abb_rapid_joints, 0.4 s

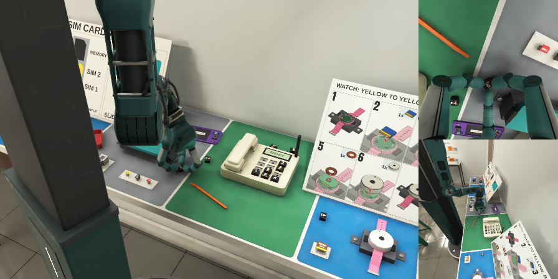R joints -48 -13 93 -32 -104 -56, 237 88 7, 0 0 -100, -20 98 0, 17, tips 0 -17 136, 14 8 136, -14 8 137. Torso joints 841. Base. Camera -268 -554 734, 55 57 -61, 72 -69 0
MoveAbsJ [-47.6,-12.6,93.3,-32.4,-104.3,-55.6], vmax, fine, tool0;
g_MoveTo 16.6;
Set_thumb [0.0,-17.4,136.0];
Set_index [14.1,8.1,136.3];
Set_middle [-13.9,8.0,136.6];
Set_torso [840.9];
Set_base [0.0,0.0,0.0];

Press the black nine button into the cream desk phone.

MoveAbsJ [-47.5,-12.8,94.5,-32.6,-105.1,-56.2], vmax, fine, tool0;
g_MoveTo 1.7;
Set_thumb [0.0,-12.5,132.4];
Set_index [6.2,3.2,130.8];
Set_middle [-5.9,3.0,131.0];
Set_base [0.1,0.0,0.0];
